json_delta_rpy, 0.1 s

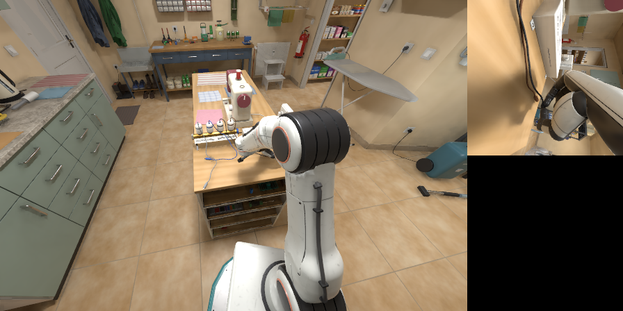R 648 -2 47, 0 -80 -60, 100 0 -1, 0, tips 24 51 155, 26 79 157, 10 63 93, -14 60 83, -30 58 76. Camera 20 169 686, 67 10 -74, 16 -99 0

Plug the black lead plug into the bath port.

{}
